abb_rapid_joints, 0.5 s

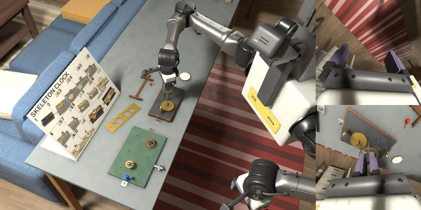R joints 90 73 -88 131 -88 91 -118, 376 -318 942, -1 1 -100, -5 -100 -1, 11. L joints -16 129 26 126 124 -73 45, 377 311 1086, 0 0 -100, 0 -100 0, 94. Torso joints 408. Base. Camera 731 486 1946, -22 -56 -80, -93 36 0
T_ROB_R: MoveAbsJ [90.0,72.5,-88.2,131.4,-88.3,91.2,-118.2], vmax, fine, tool0;
T_ROB_R: g_MoveTo 11.0;
T_ROB_L: MoveAbsJ [-16.0,129.0,26.2,125.6,124.2,-73.4,45.1], vmax, fine, tool0;
T_ROB_L: g_MoveTo 94.0;
Set_torso [407.8];
Set_base [0.0,0.0,0.0];

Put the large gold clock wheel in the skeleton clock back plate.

T_ROB_R: MoveAbsJ [88.8,72.6,-88.7,131.5,-90.2,90.0,-118.2], vmax, fine, tool0;
T_ROB_R: g_MoveTo 7.1;
Set_base [-0.1,0.0,0.0];
